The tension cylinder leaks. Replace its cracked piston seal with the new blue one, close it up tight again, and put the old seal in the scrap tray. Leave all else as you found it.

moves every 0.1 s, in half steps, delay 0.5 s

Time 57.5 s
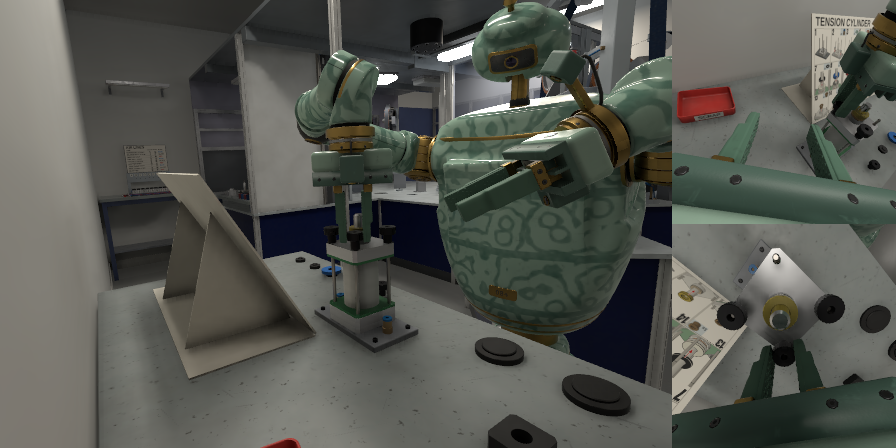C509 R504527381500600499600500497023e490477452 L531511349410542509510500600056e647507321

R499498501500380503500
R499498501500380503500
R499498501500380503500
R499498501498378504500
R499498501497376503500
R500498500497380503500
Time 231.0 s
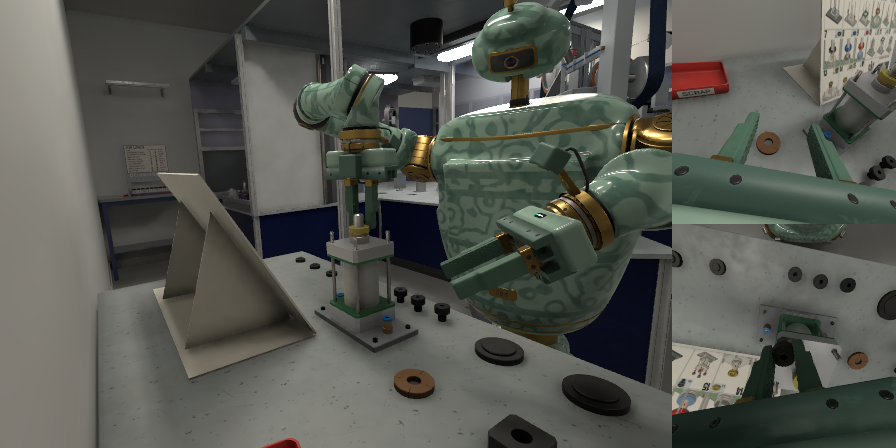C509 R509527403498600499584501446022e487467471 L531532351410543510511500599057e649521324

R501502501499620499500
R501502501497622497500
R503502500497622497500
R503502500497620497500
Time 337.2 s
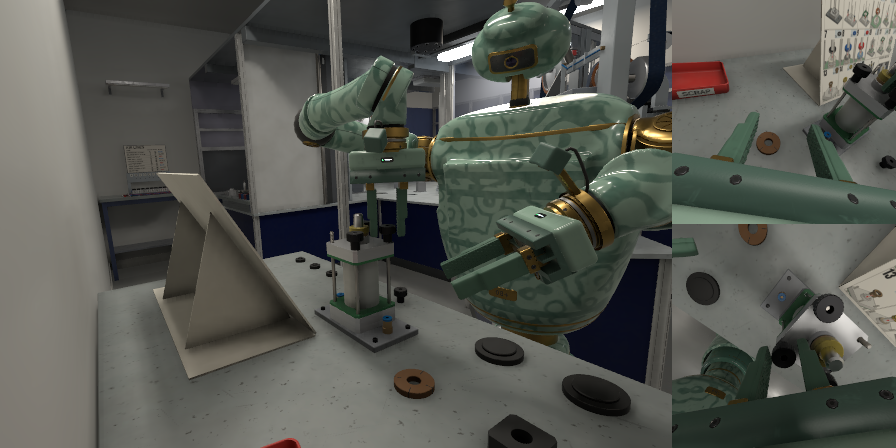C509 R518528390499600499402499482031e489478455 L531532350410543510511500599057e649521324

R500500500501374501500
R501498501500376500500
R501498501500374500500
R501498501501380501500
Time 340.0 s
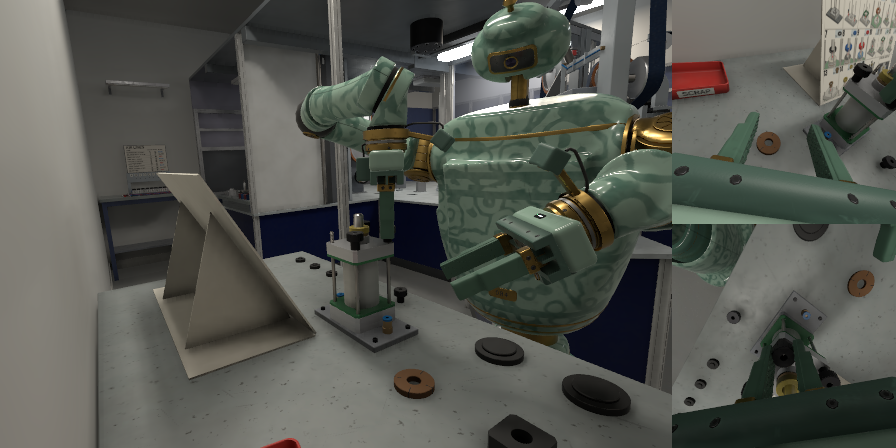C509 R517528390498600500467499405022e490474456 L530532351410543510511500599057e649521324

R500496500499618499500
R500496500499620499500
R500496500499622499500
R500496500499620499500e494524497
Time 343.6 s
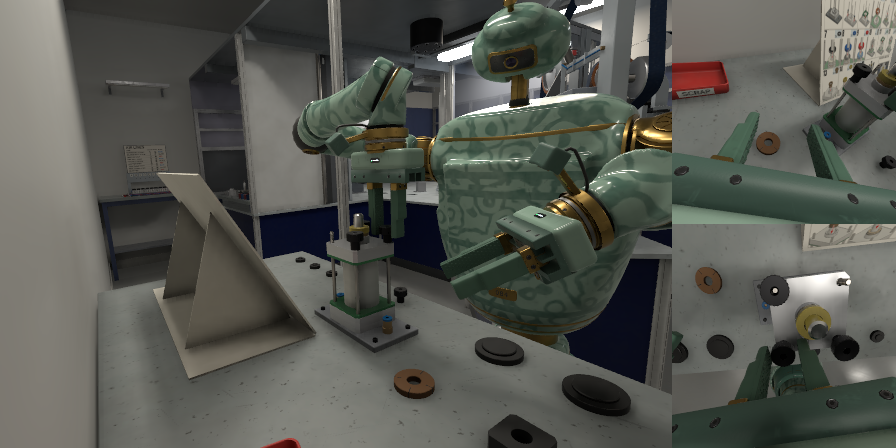C509 R518528390499600499419500559031e488481455 L531532351410543510511500599057e649521324

R500498500499378501500
R500498500500376503500
R501500501501376501500
R501500501501378501500
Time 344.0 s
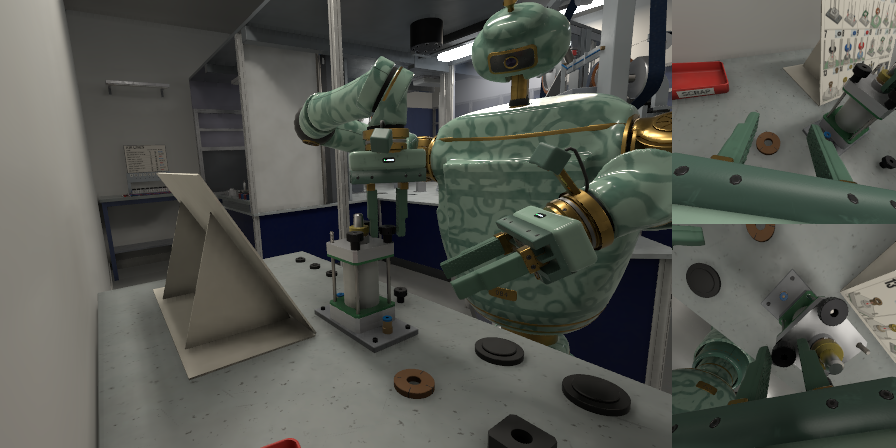C509 R518528390499600499403499475031e489476456 L531533351410543510511500599057e649521324

R500498500501378501500
R500498500501382501500
R501498501500402500500
R501500501500426500469
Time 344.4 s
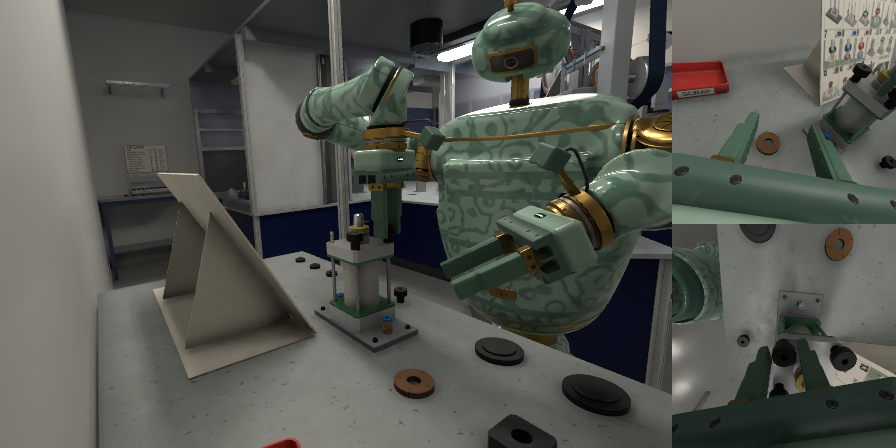C509 R518528390498600499449498414031e489474456 L531532351410543510511500599057e649521324

R501500501500458500500
hold
hold
hold
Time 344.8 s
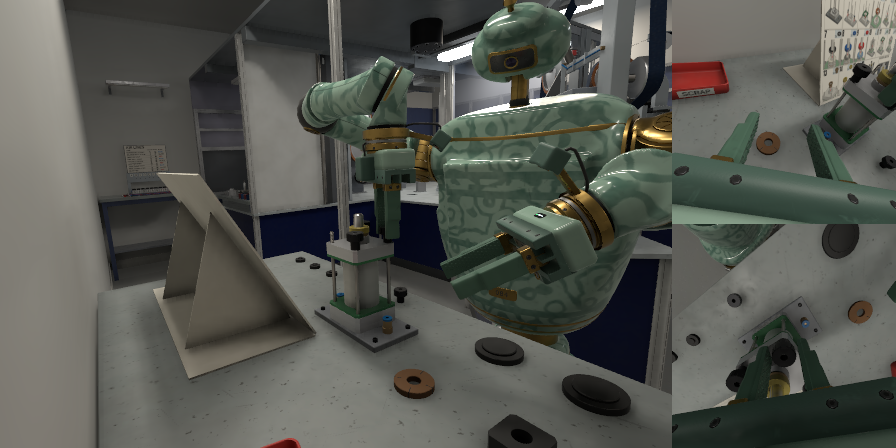C509 R518528390499600499532500405031e491471456 L531532351410543510511500599057e649521324

hold
R501498501500548500500e494512500
R501498501500594500500
R501498501499616499500
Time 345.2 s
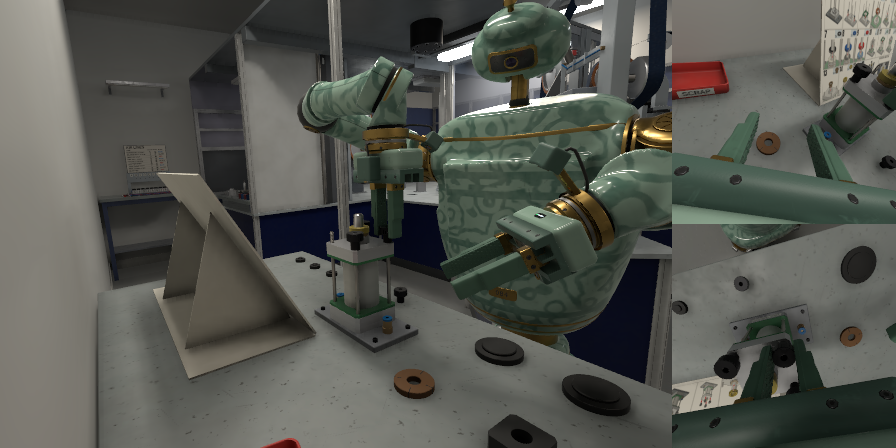C509 R518528390499600499555500416024e491470457 L530533351410543510511500599057e649521324

R501498501499616499500
R501498501499618499500
R501498501497618497500
R501498501497616497500
R501498501499616499500
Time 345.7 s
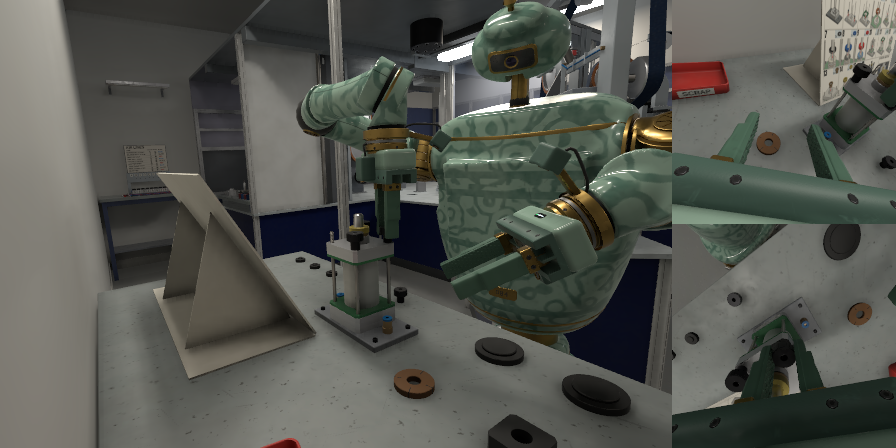C509 R518528390498600499505499400024e490472456 L531533350410543510511500599057e649521324

R501498501499618499500
R501498501499620499500
R501498501499618499500
R501498501499616499500
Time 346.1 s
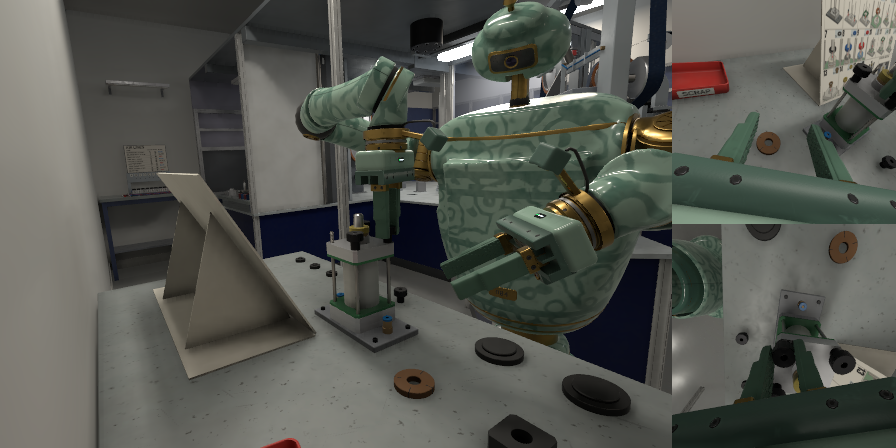C509 R518528390499600499428499430024e489475456 L531533350410543510511500599057e649521324

R501498501499618499500e493526498
R501498501499618499500
R501498501497618497500
R501498501497618497500
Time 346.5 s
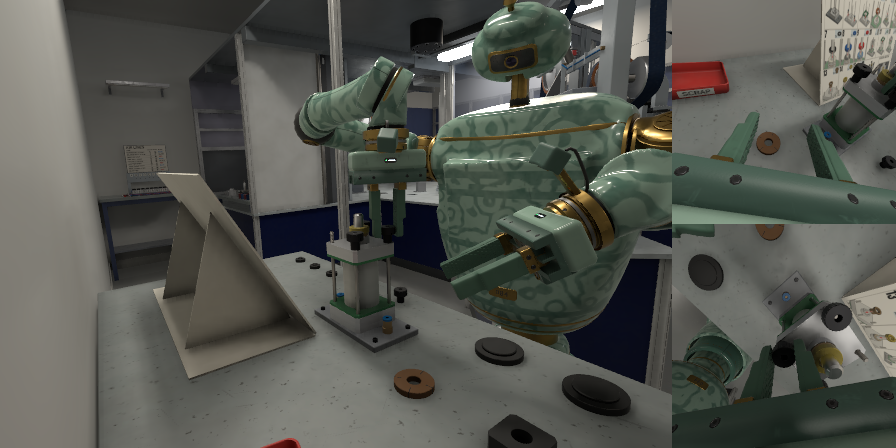C509 R518528390498600499400498507024e489478455 L531533350410543510511500599057e649521324

R501498501497616497500
R501498501497618497500
R501498501499618499500
R501498501500618497500
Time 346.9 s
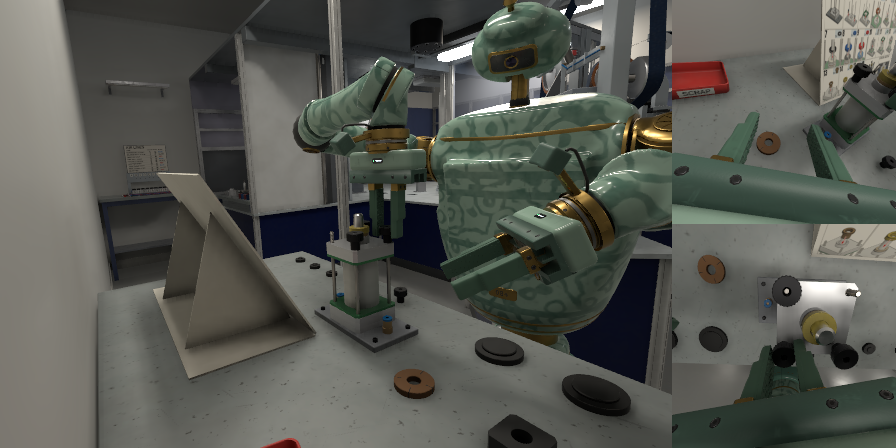C509 R517528390498600499440499580024e488482454 L530533350410543510511500599057e649521324

R501498501500618497500
R501500501499620499500e499532493
R501500501499622499500
R501500501500614497500
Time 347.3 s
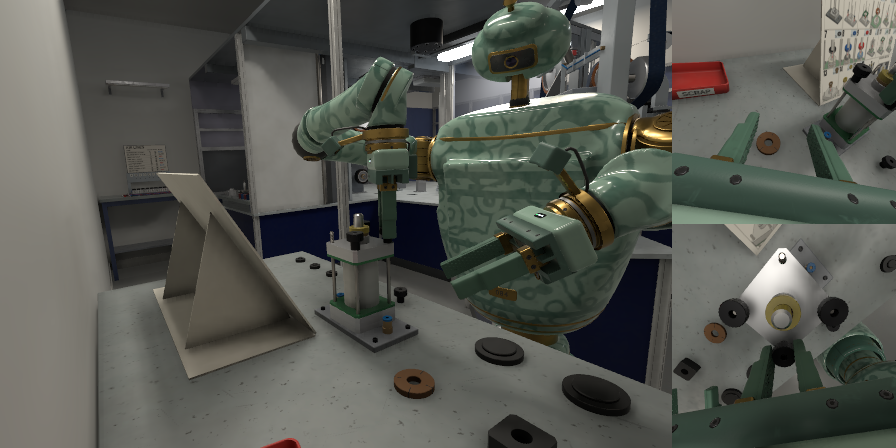C509 R518528390498600499519502598023e487487454 L531533350410543510511500599057e649521324

R501500501501574499500
R501500501500528500500
hold
hold
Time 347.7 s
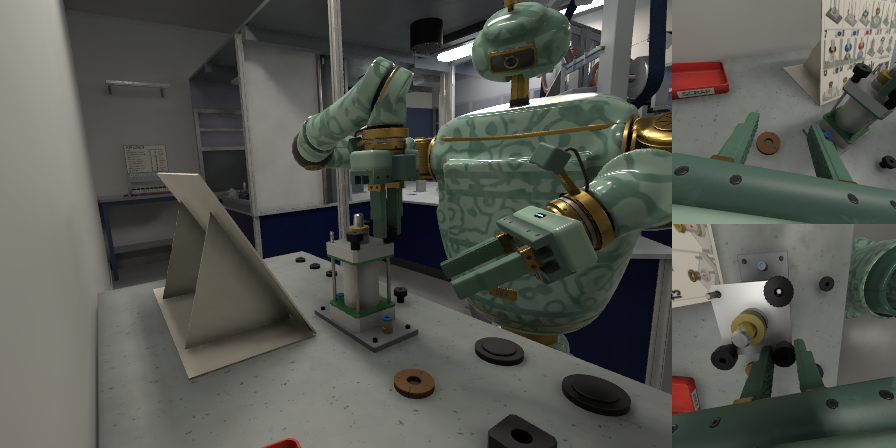C509 R518528390499600498586502552024e487492452 L531533351410543510511500599057e649521324

R501500501500504500510
hold
R500500500500502500500
hold
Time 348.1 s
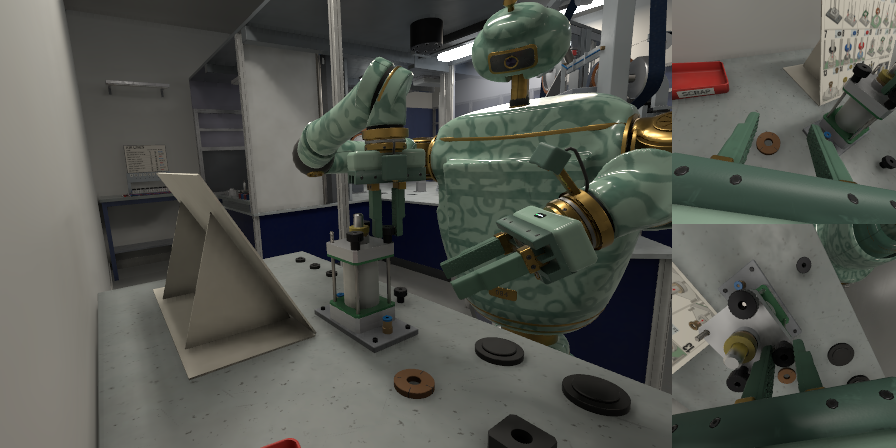C509 R518528390499600499597502522023e487494452 L531533351410543510511500599057e649521324

hold
R501498501
R501494501
R501480501
R501464501500498500500
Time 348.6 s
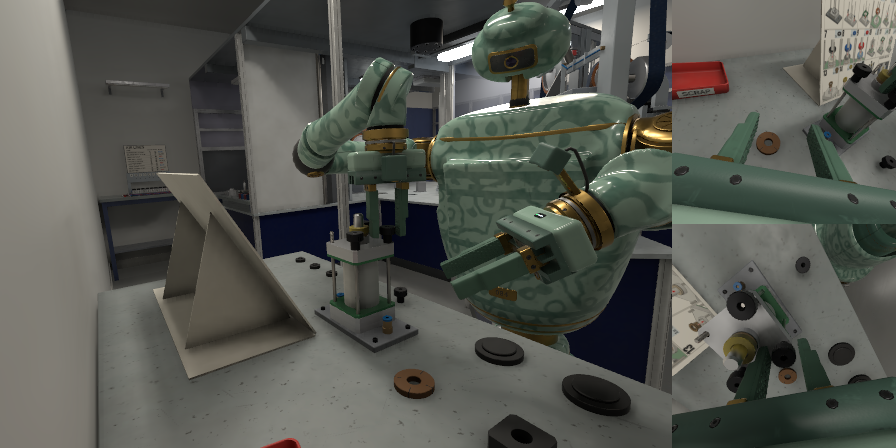C509 R518528390499600499598501521033e487494452 L531533351410543510511500599057e649521324

R501454501500484500500
R501452501500464500500
R503458506501434501500
R504466513500408503500
R506476522500394503500
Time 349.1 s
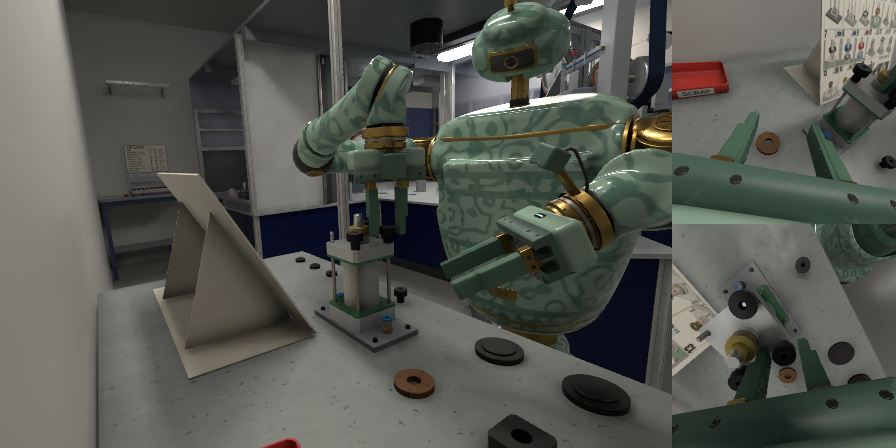C509 R518526390499600499598501521033e487492452 L530533351410543510511500599057e649521324

R510484529500390500500
R514494536501392501500
R514500542501390501500e489490532
R515502543501390501500e489492532
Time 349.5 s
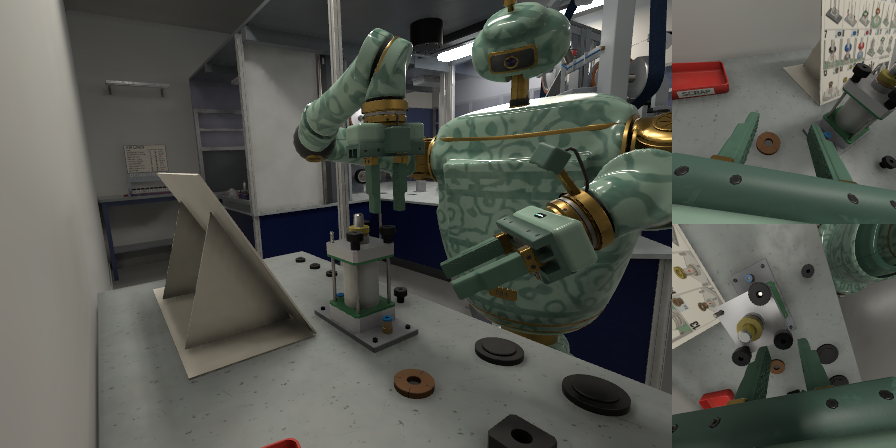C509 R518517391499600499585502553033e488483453 L531532351410543510511500599057e649521324

R515504543500390500500e490494531
R515508540501390501500
R514510539501390501504
R511514533501392501500
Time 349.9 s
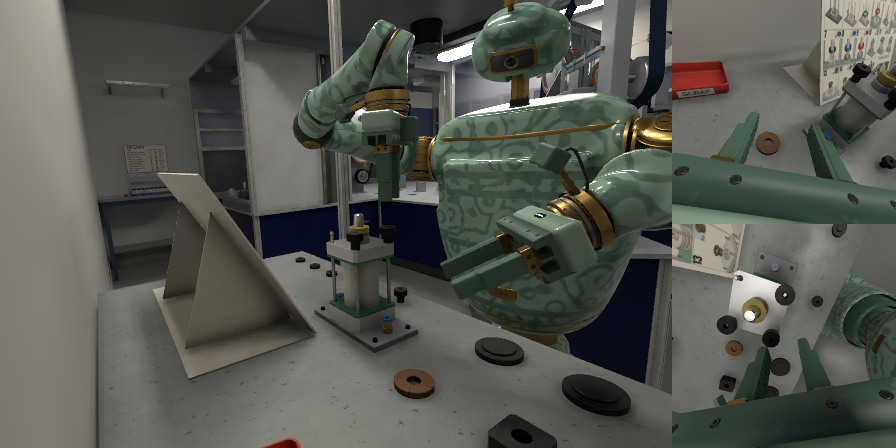C509 R520514397498600499523502597033e487478459 L531533351410543510511500599057e649521324

R509518527500392500500
R509522524501392501500
R508526520501392501500
R506530516501390501500
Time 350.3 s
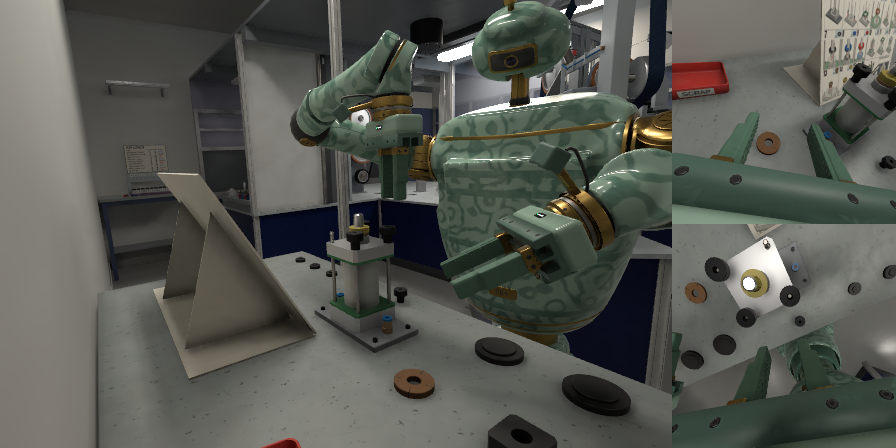C509 R523515404499600499455501589033e485477464 L530532351410543510511500599057e649521324

R505534512500390500500
R504538507500392500500
R501542504501390501500
R501544501501390501500
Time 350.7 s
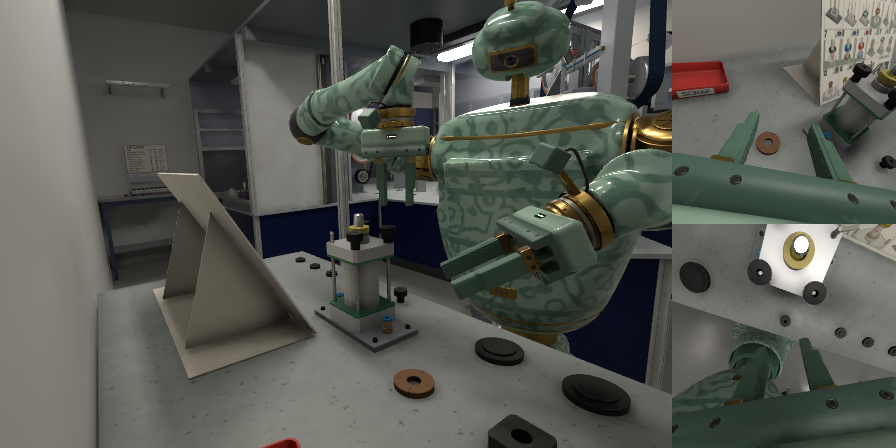C509 R525520411498600499402499522037e484476469 L530533351410543510511500599057e649521324

R500544500500390500500
R500544500500392500500
R501546501499392501500
R501558501500396503500
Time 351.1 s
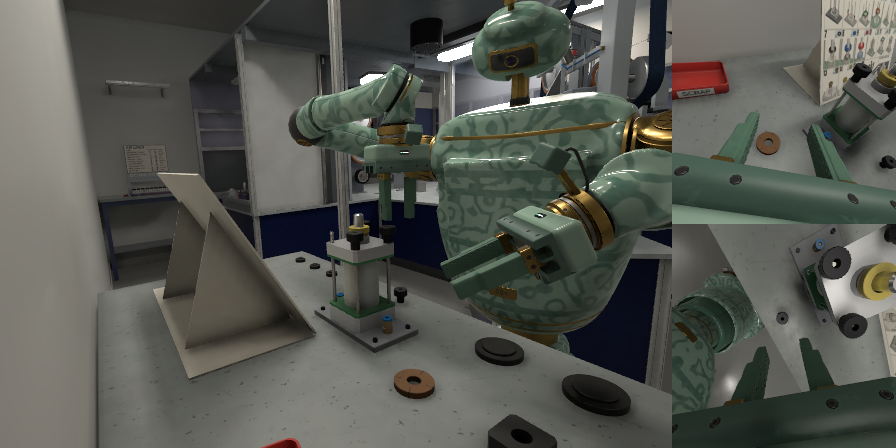C509 R526528413499600499416498446037e483477470 L531532351410543510511500599057e649521324

R500566500501410501500
R500564500500444500500
R501550501500478500500
R501526501500496500500
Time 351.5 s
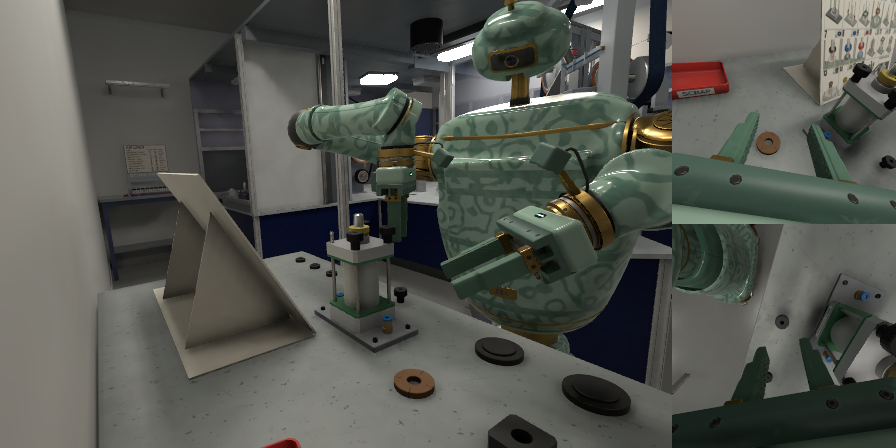C509 R526537413499600499480499402037e483480470 L530532351410543510511500599057e649521324

R501508501
hold
hold
R501522501
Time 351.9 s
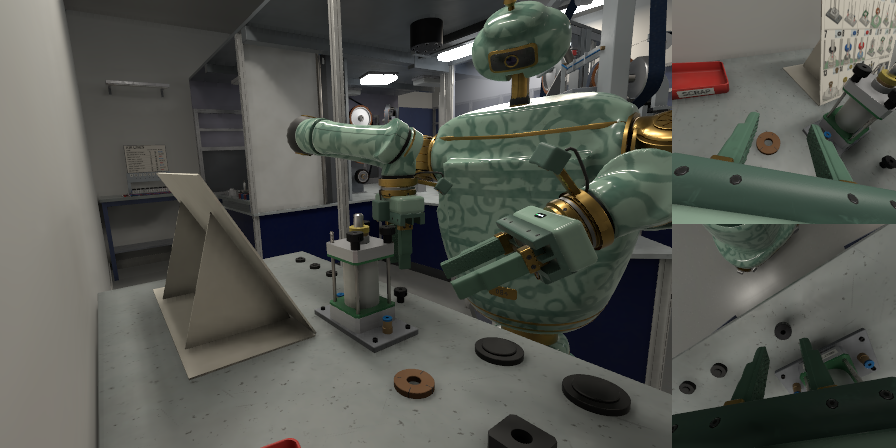C509 R526550413499600499532499405037e482485468 L531533350410543510511500599057e649521324

R503542500
R503550500
R501542501
R501526501
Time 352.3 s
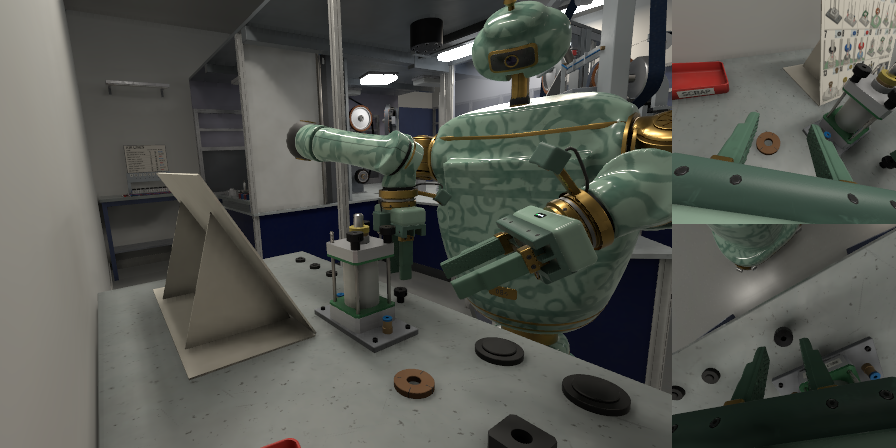C509 R526553413499600499533500406037e482485468 L531532351410543510511500599057e649521324

hold
R501500501
R501500501500500500464
hold
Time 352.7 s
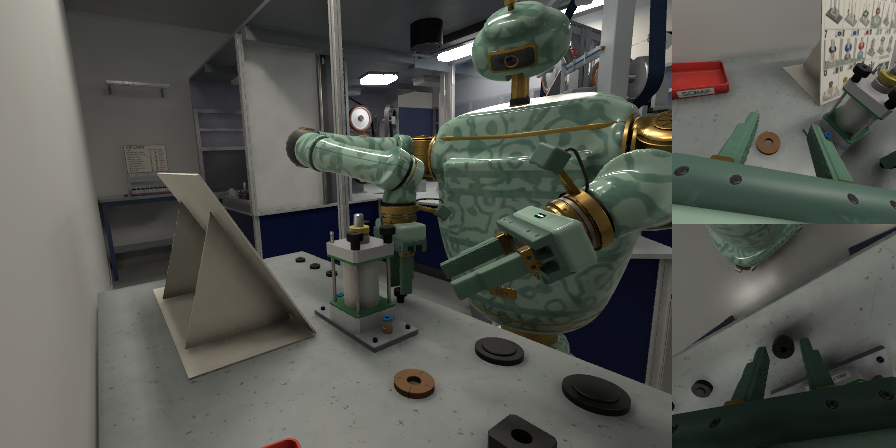C509 R526561413499600499533500405037e482489467 L530533351410543510511500599057e649521324

hold
hold
hold
hold
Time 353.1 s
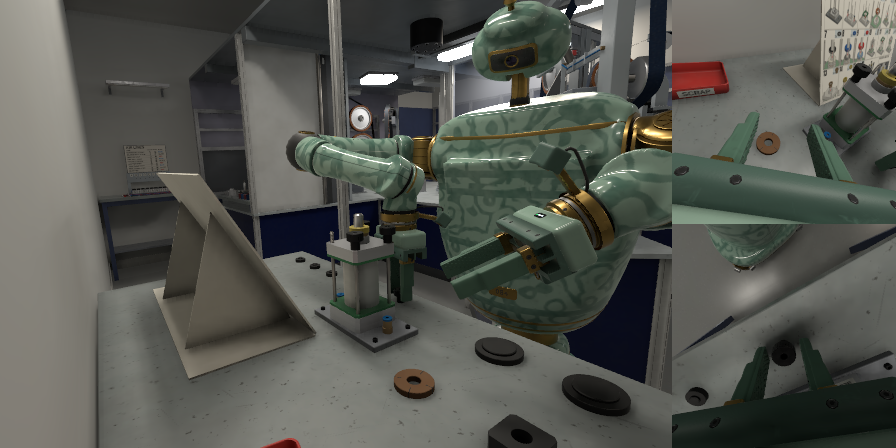C509 R526563413499600499533500405037e481491467 L531532351410543510511500599057e649521324

R501478501
R501452501
R500424500
R500404500500498500500
R499394499500492500500
R497390500500486500500
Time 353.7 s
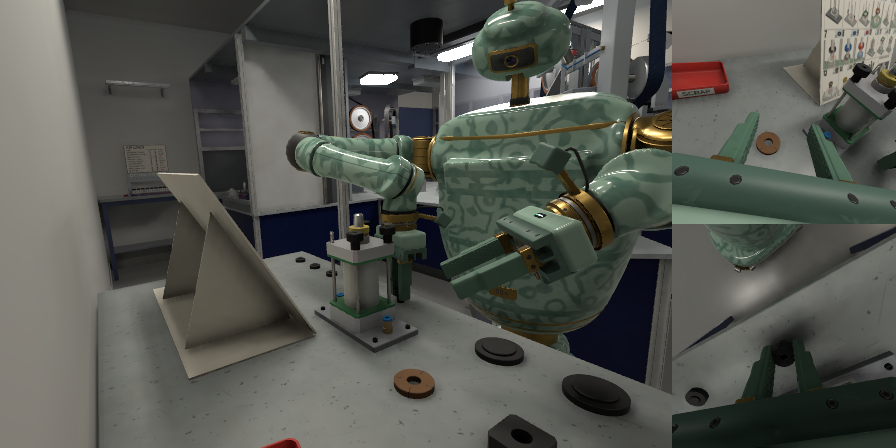C509 R526562413499600499533500405022e481491467 L530533351410543510511500599057e649521324

R496390498501482501500
R489394494501478501500
R471406480500474500500
R449422468500472500500
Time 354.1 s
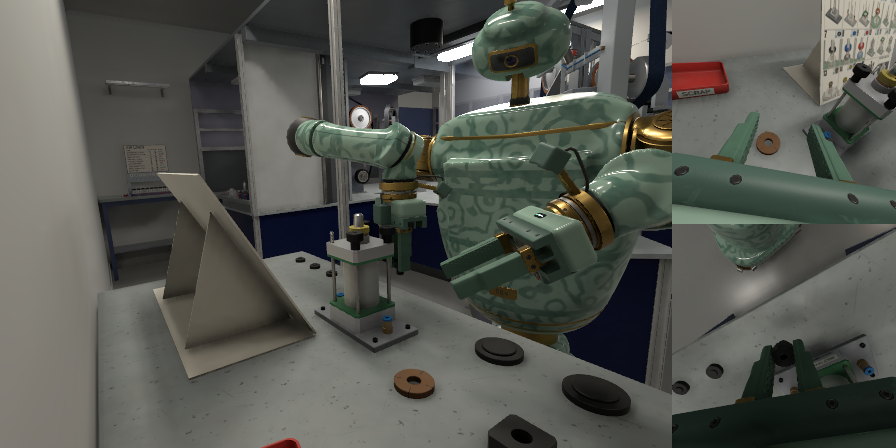C509 R526544413499600499535499406022e483480470 L531532351410543510511500599057e649521324

R428454454501474501500
R416478447501476501500
R410494444499478501500
R412498445499478501500
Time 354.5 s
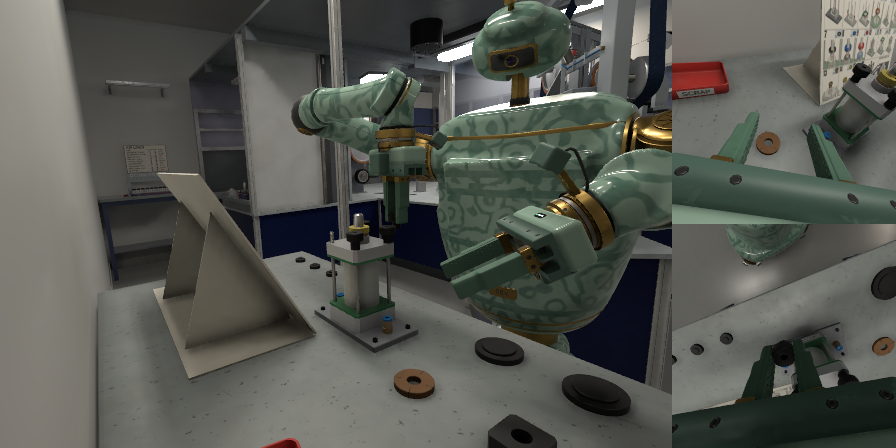C509 R523522411499600498549499413022e486468473 L531532351410543510511500599057e649521324

R428500457500484503500
R450500470500488503500
R475500485
R490500495
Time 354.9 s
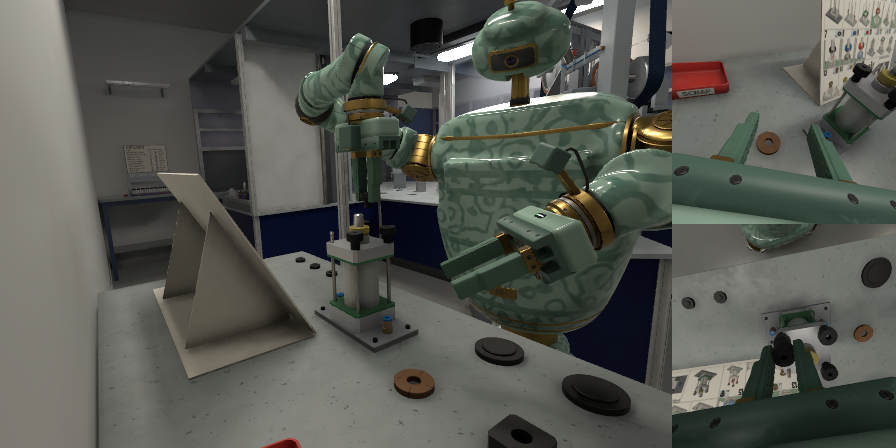C509 R507515401500600499564499423022e488465471 L531533350410543510511500599057e649521324

R499500501499500501500
hold
hold
hold
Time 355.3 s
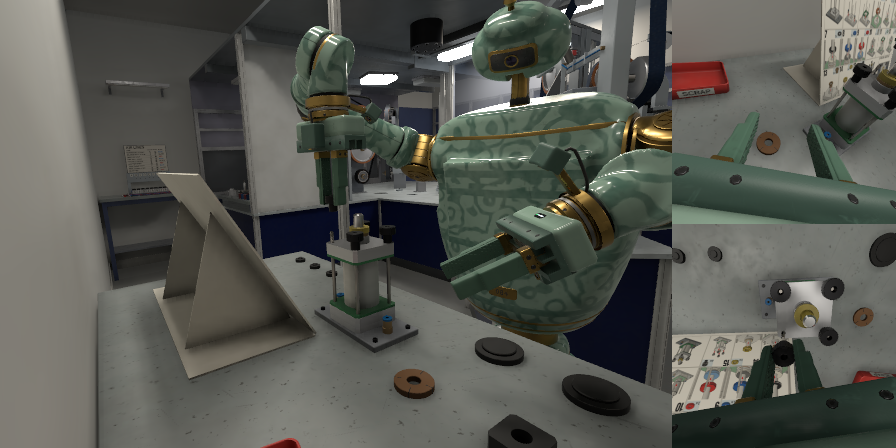C509 R496515394499600499571500429022e490465466 L531533350410543510511500599057e649521324

hold
R501516501
R501532501
R501540501
R501534501
R501528501
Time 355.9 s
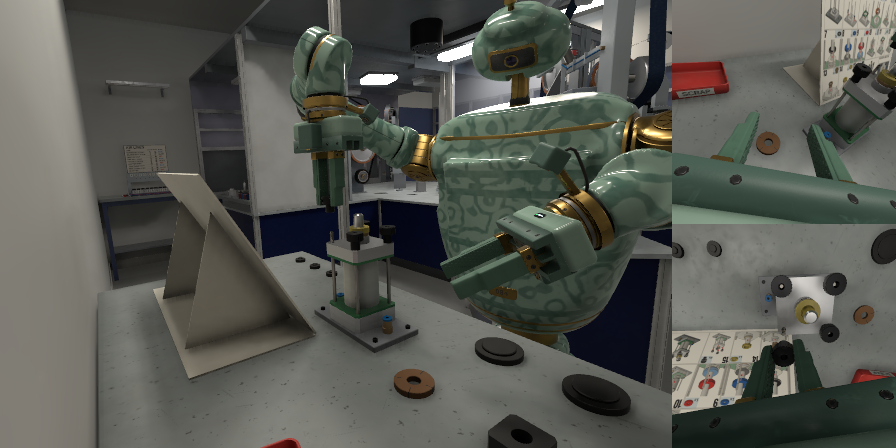C509 R495515394499600499571500429022e489465466 L531532351410543510511500599057e649521324

R501520501
R501518501
R501516501
R500510500
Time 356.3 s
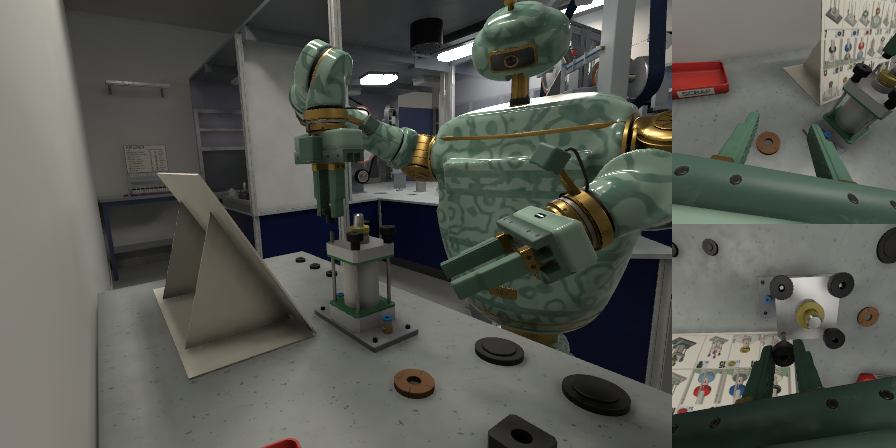C509 R495522394499600499571500429022e488469466 L530533351410543510511500599057e649521324

hold
hold
hold
R501504501500548500500
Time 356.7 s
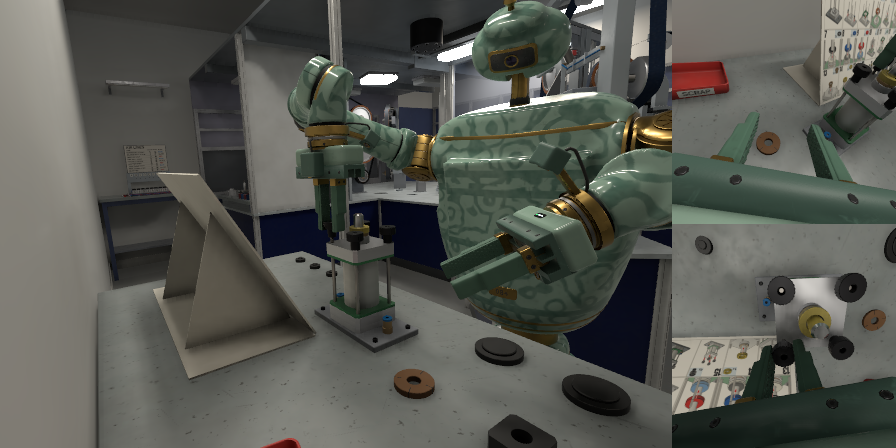C509 R495527395499600499571500429022e487471466 L531532351410543510511500599057e649521324

R501504501501596499500
R501504501501618499500
R501504501499620499500e493518498
R501504499499622499500
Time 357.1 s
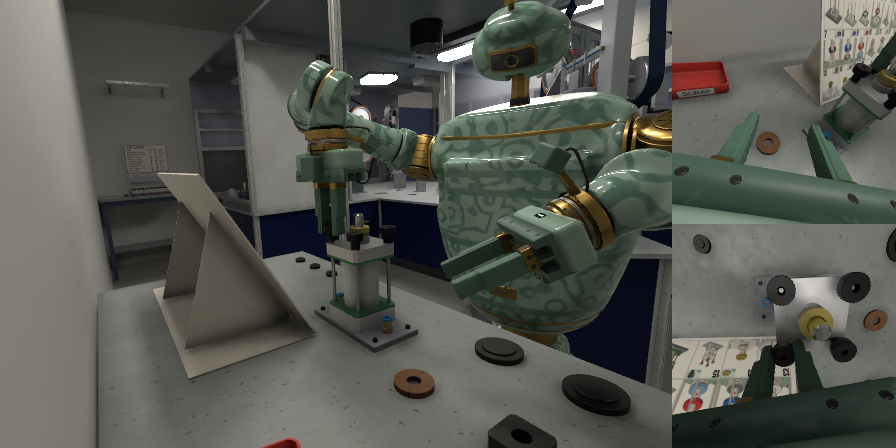C509 R495527395499600499571500429022e487471466 L531532351410543510511500599057e649521324

R501504499499620499500
R501504499499622499500
R500504500499620499500
R500504500496620498500
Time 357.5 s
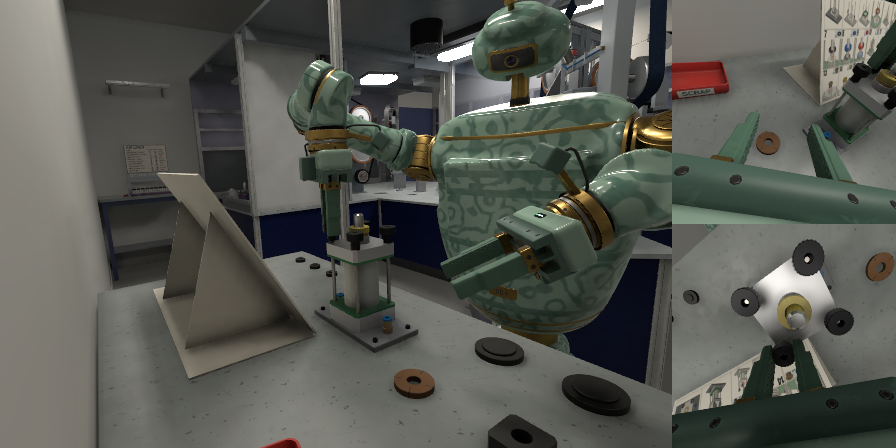C509 R495527395498600499503499400022e486473466 L531532351410543510511500599057e649521324

R500504500496620498500
R500504500499622499500
R500504500499620499500e493526498
R500504500499622499500
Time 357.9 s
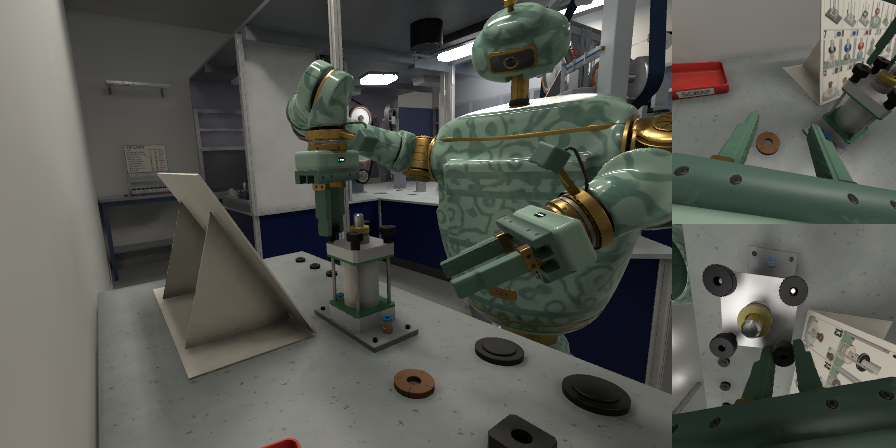C509 R495527395498600500434499425022e486475465 L531532351410543510511500599057e648521324

R500504500499620499500
R500502500499622499500
R500502500499622499500
R500502500499620499500
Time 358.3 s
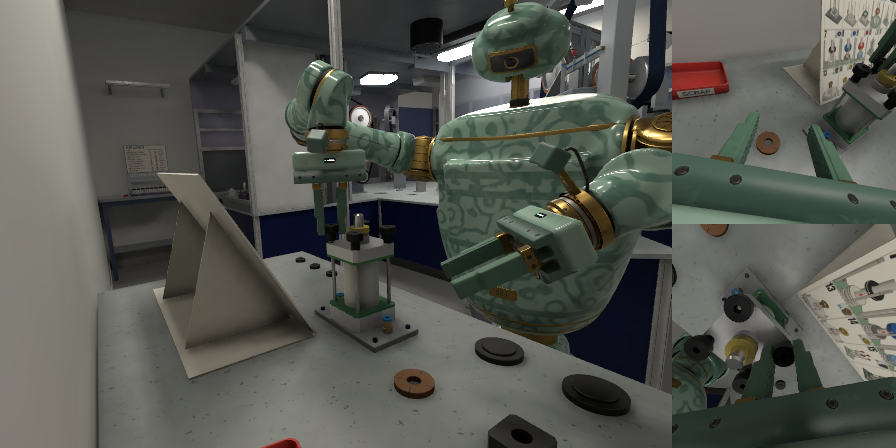C509 R495527395499600500401499512022e484479465 L531532351410543510511500599057e649521324

R500502500499620499500
R500502500499620499500
R500502500499622499500
R500502500497622500500e496534496
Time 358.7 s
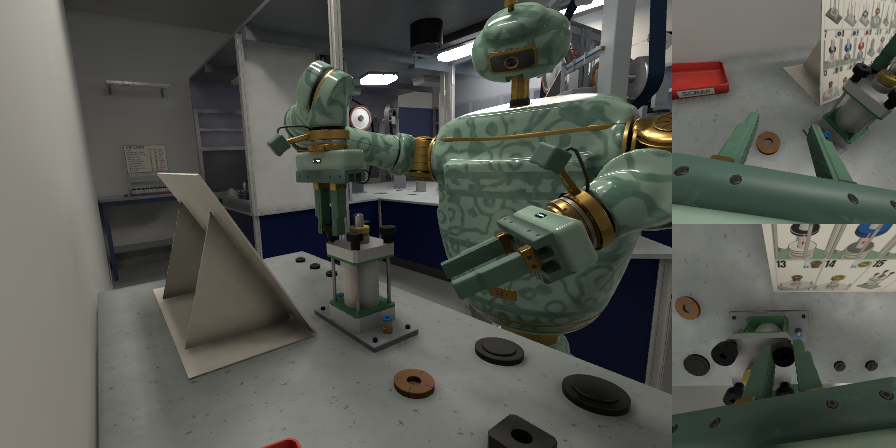C509 R495527395498600500445499583022e483483464 L531532351410543510511500599057e649521324

R500502500497620500500
R500502500496620498500
R501502501496620498500
R501502501499622499500
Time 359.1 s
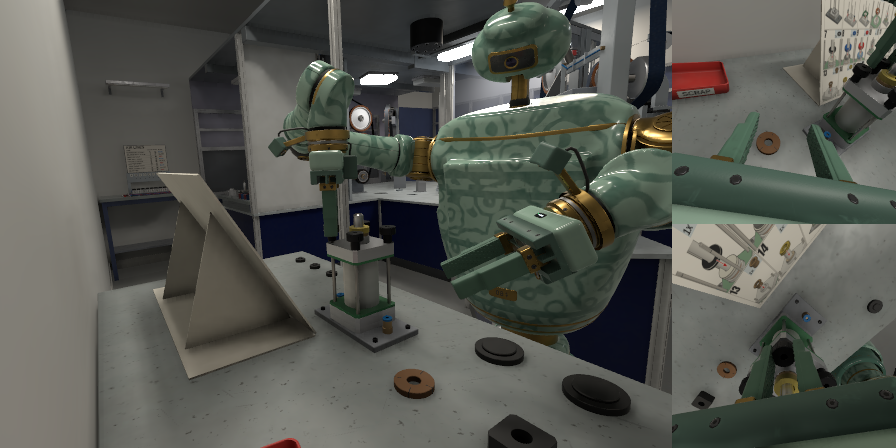C509 R495527395498600500527500596022e483486463 L531532351410543510511500599057e649521324

R501502501499614499500
R501502501499572499500
R501502501499528499510
R501502501499506499509
